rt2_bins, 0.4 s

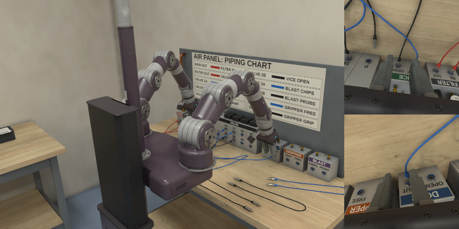R 607 -114 78, 30 -1 -95, 7 100 2, 32. L 565 370 136, 25 -1 -97, 3 100 0, 32. Base. Camera -620 -929 802, 58 74 -34, 77 -63 -6

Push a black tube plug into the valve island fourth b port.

0 61 98 135 127 126 46 169 128 128 128 128 128 128 169 128 128 128
